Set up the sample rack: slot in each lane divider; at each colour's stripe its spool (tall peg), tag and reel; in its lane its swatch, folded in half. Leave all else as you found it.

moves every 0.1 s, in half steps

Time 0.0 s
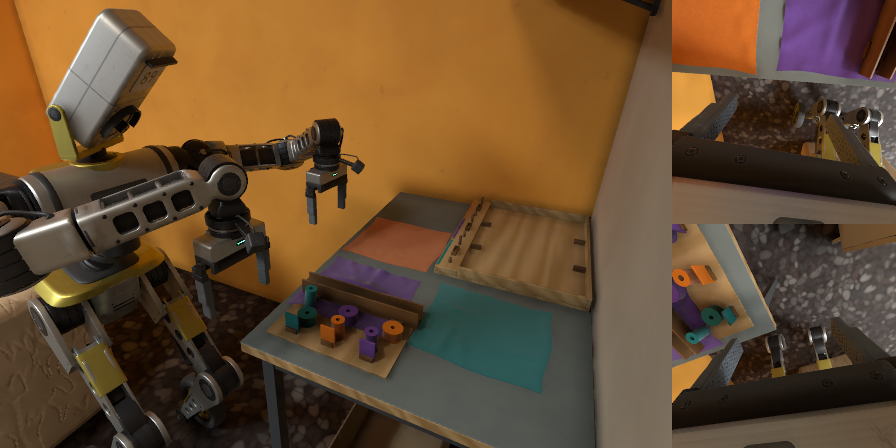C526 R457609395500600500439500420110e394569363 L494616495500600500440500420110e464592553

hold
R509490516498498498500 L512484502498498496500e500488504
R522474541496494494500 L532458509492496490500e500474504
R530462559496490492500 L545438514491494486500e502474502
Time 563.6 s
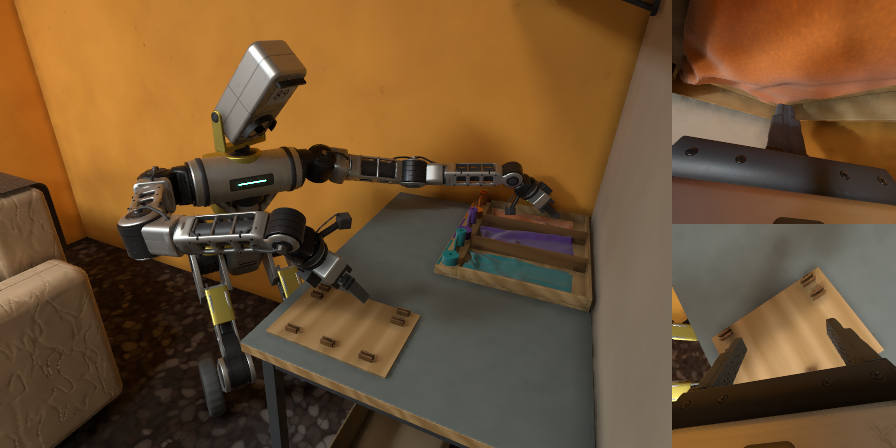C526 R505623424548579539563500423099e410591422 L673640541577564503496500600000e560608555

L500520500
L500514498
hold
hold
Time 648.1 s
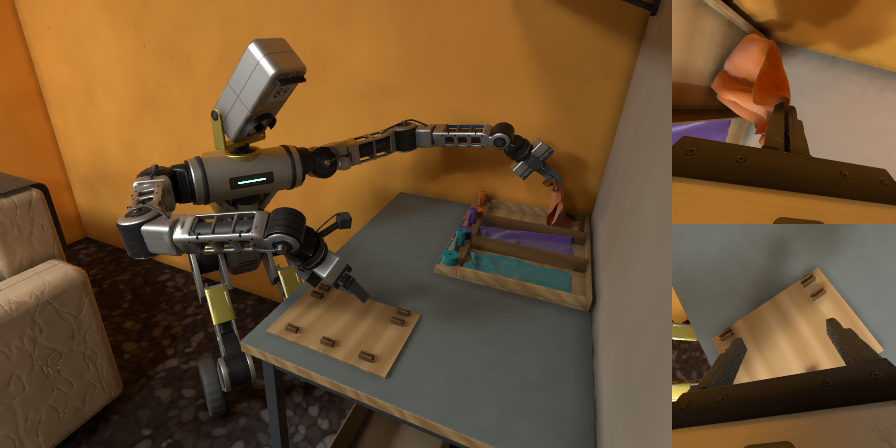C526 R505623424548579539563500423099e410590422 L662609533579559483557419487003e554584574

L473528519503514516500
L473526519503512516500
L481516513502508510500
hold
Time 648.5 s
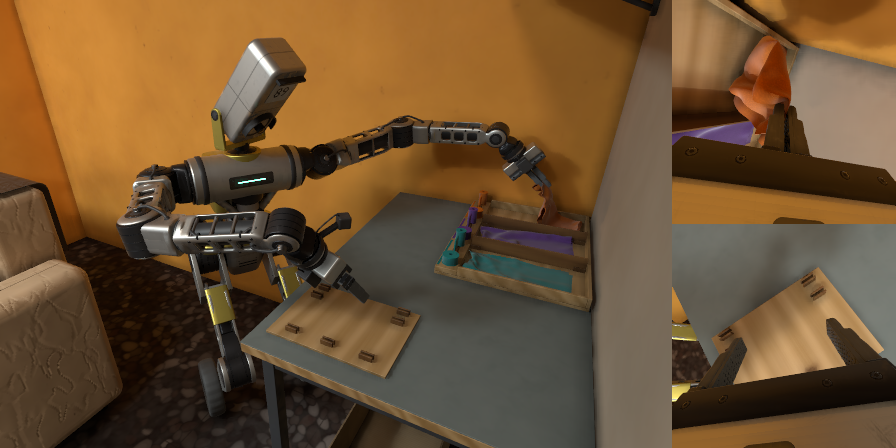C526 R505623424548579539563500423099e410590422 L657614537571567477563425480003e552581577

hold
hold
hold
hold
L490514508504504508500
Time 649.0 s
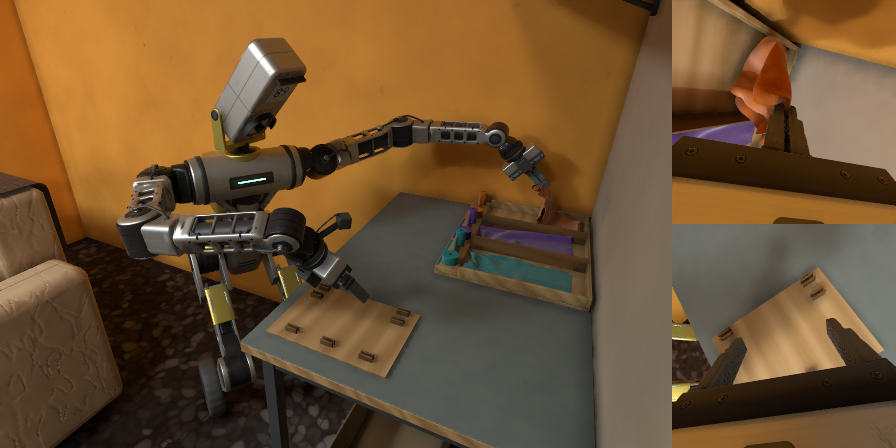C526 R505623424548579539563500423099e410590422 L657614537570567477564426479003e552581578

L479528515505508514500
L475532519505508516500
L473532521507508518500
L473534521507510518500
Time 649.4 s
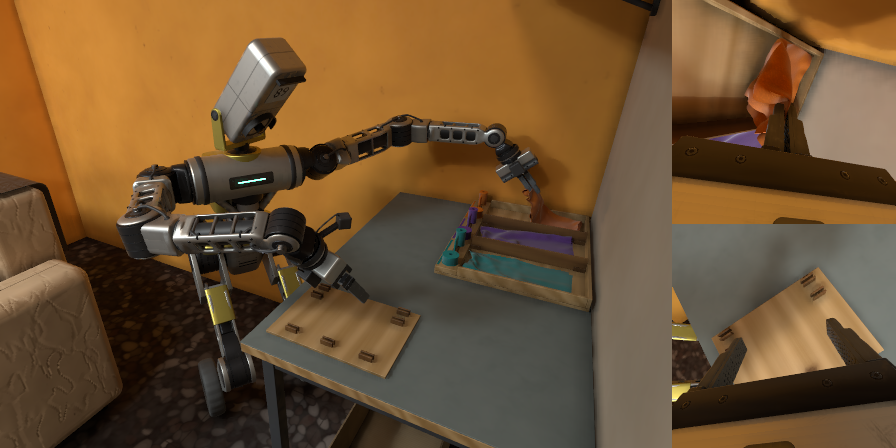C526 R505623424548579539563500423099e410590422 L652621541560577477571436472003e551581579

L473534519507510518500
L473532517507510518500
L471532515507508518500
L473532515509506518500
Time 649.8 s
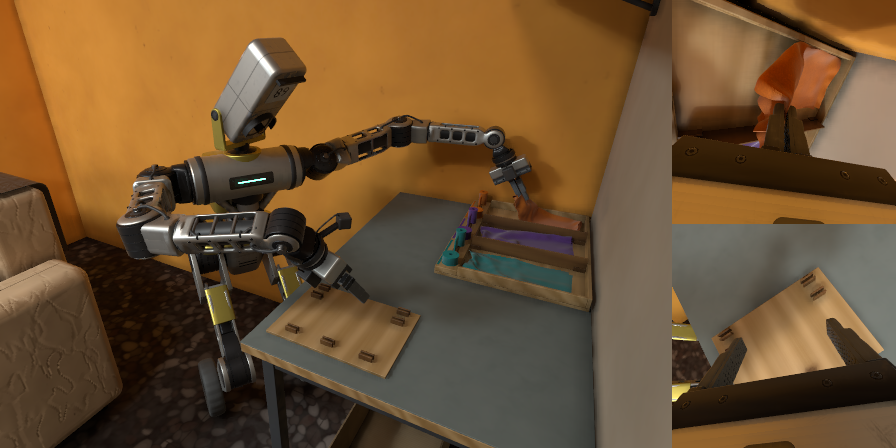C526 R505623424548579539563500423099e410590422 L646628545548585477577447464003e551581579

L477530515509506518500
L479534515509506520500
L481536517511504520500
L479534517511504518500
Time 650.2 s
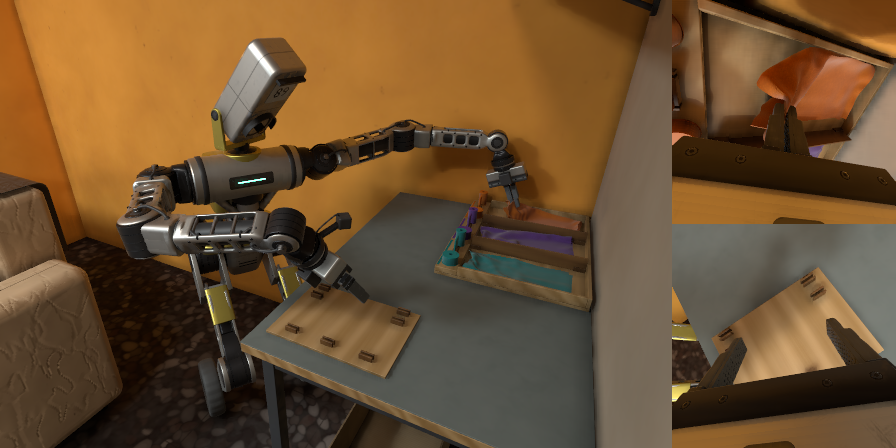C526 R505623424548579539563500423099e410590422 L642635548534592482582462457003e553585577

L475530517511504518500
L473528517509502518500
L475530515509500518500
L475530515509500516500
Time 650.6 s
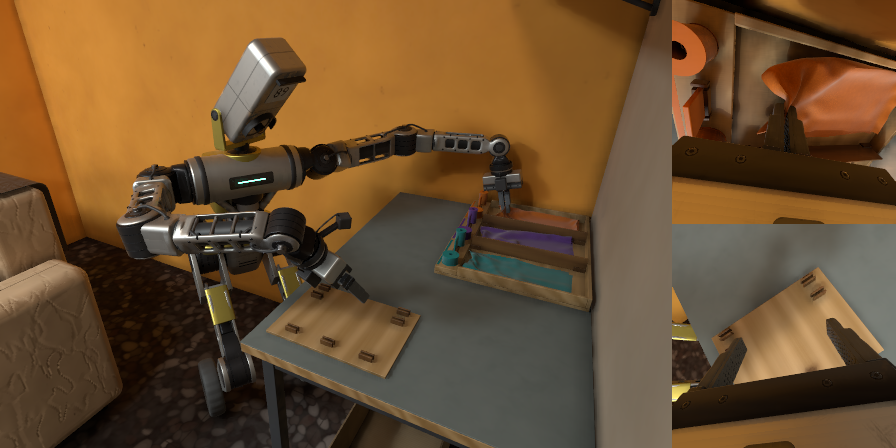C526 R505623424548579539563500423099e410590422 L636642551521597488585476454003e554588575

L475526515509500516500
L484514511
hold
hold
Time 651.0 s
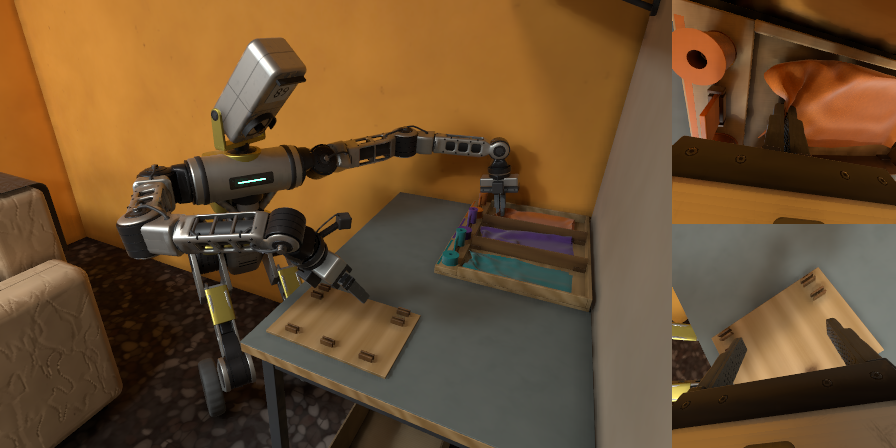C526 R505623424548579539563500423099e410590422 L633644553516598491587482453003e555589575

hold
L500502500500500500515
hold
hold
L500500498
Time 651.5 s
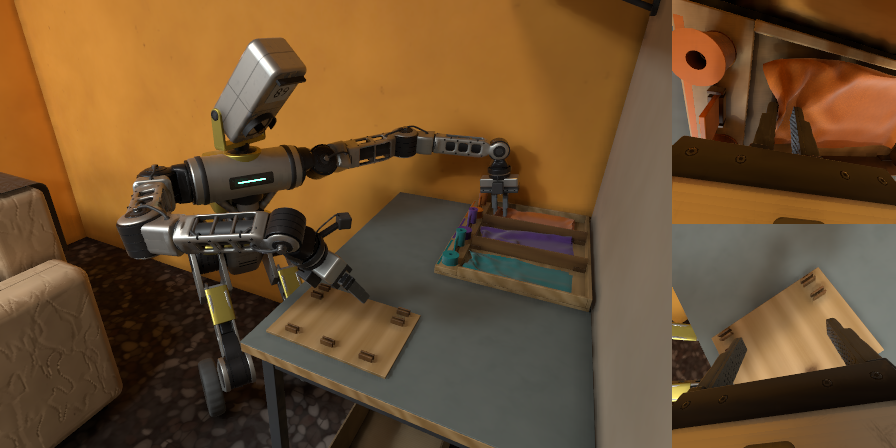C526 R505623424548579539563500423099e410590422 L633644553516598492587482453018e555589575

hold
L496500502
L494498504
L494496506
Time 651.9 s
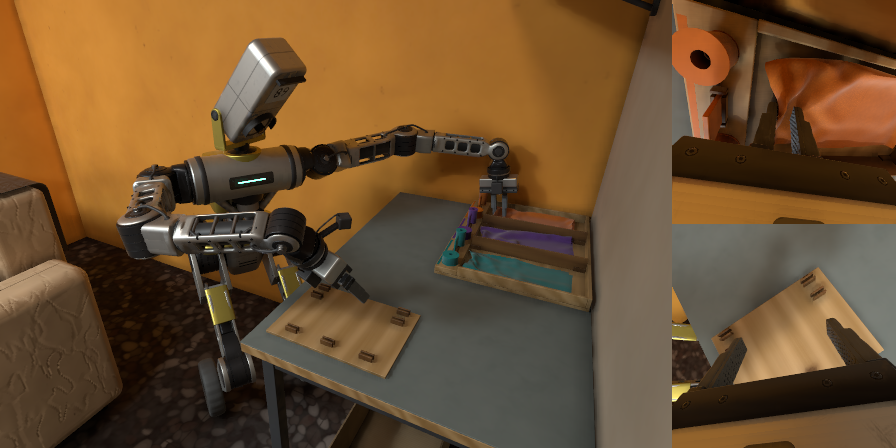C526 R505623424548579539563500423099e410590422 L633644554516598492587482453018e554587575

L494498506
L492498504
L492494504
L492494504
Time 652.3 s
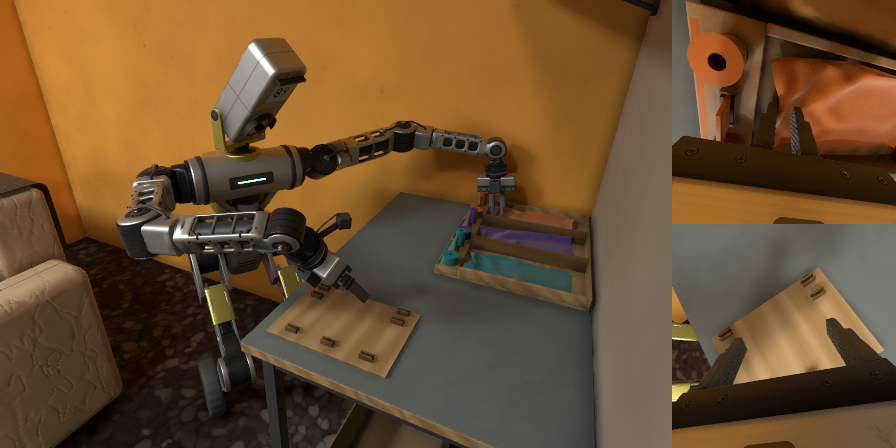C526 R505623424548579539563500423099e410590422 L631644554516598492587482453018e553584577

L492492504
L494480502
L498468500
L502464500
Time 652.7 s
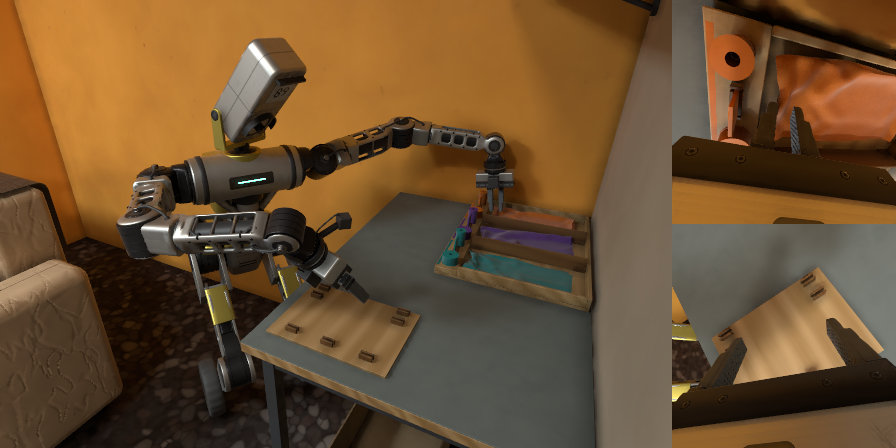C526 R505623424548579539563500423099e410590422 L630639555516598491586482453018e552582578

L504464498
L506456488496500496500
L509448478494500490500
L511440474493500486500
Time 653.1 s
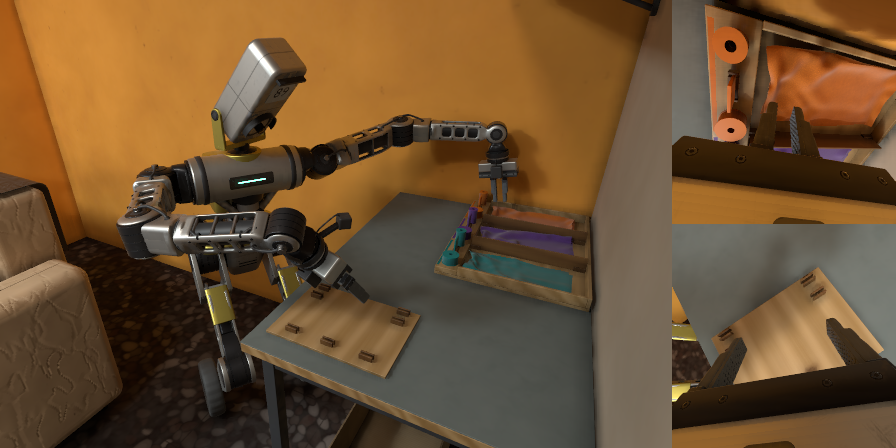C526 R505623424548579539563500423099e410590422 L631630553519598489586478454018e551580578

L511440474493500486500
L511438476491500486500
L511440474491500486500
L511440474493500486500e492480500
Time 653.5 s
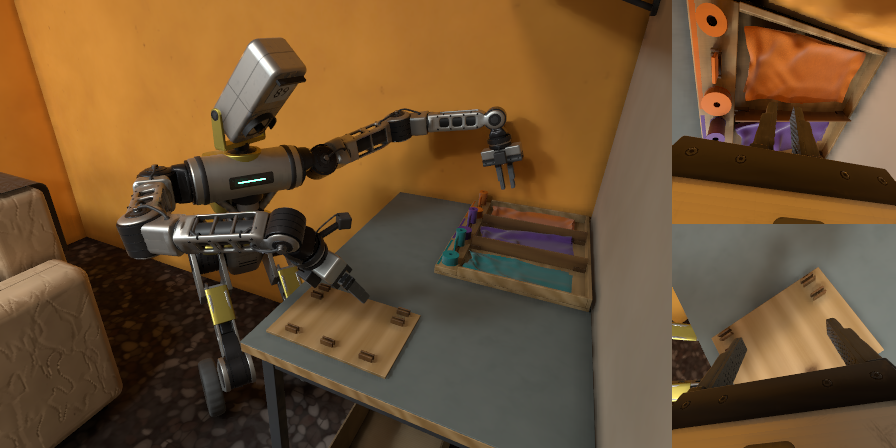C526 R505623424548579539563500423099e410590422 L634617547530594483583466455018e550577579

L511446476493500486500e494478498
L507466484
L502488494
hold
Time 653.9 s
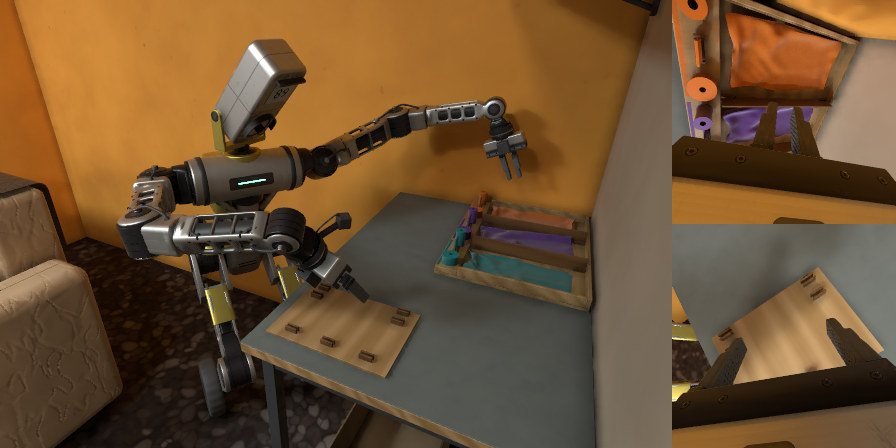C526 R505623424548579539563500423099e410591422 L635609544535591481580460457018e549574579

hold
L489494470500500498540
L480488441498500498540
L473484429498500498540
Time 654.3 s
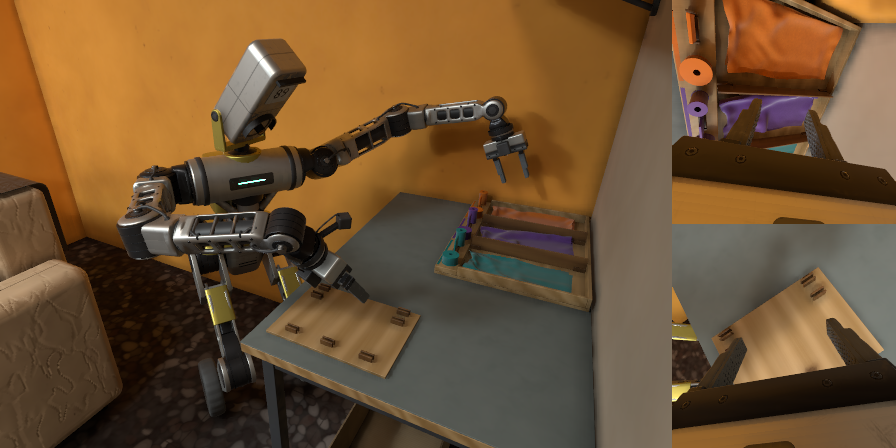C526 R505623424548579539563500423099e410591422 L632608536536591480580458457058e549573578

L473484429500500498540
L473484429500500498540
L475482429498502498500
L477482431
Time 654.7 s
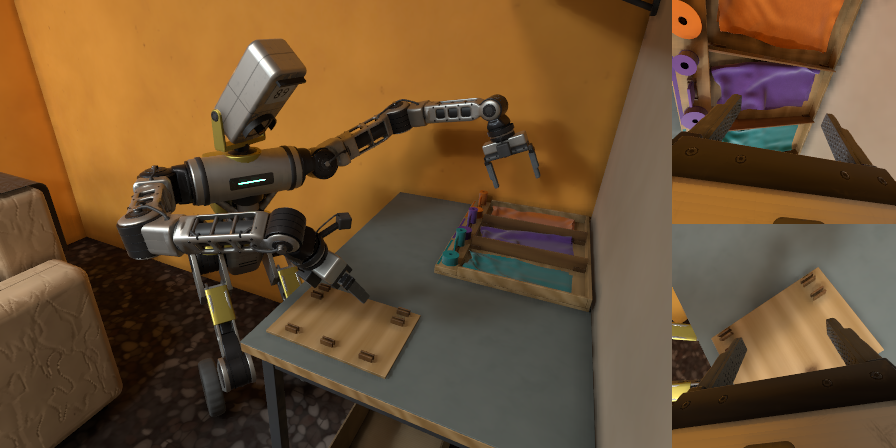C526 R505623424547579539563500423099e410591422 L627604521538590480579457457099e549569575

L479484437498500498500
L486492461
L495498486
hold
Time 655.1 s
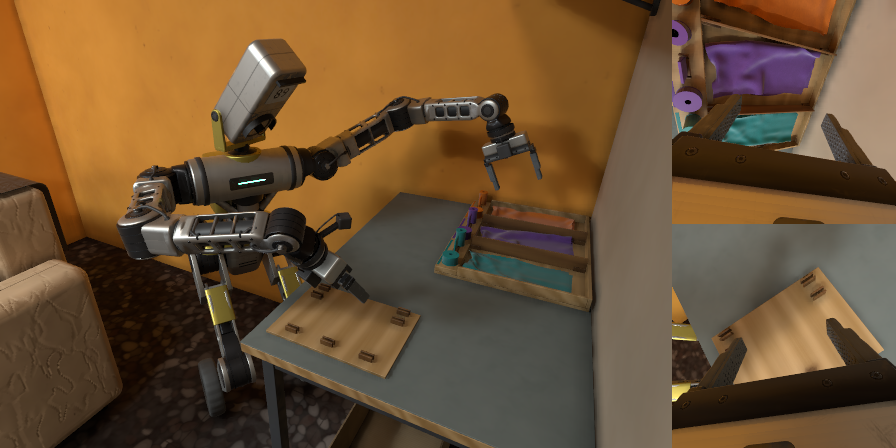C526 R505623424547579539563500423099e410591422 L624602513539590479579456457099e550566572

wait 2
L500500502
L494500506502508500500
L483500513508520498500
L475498519512528496500e489502524
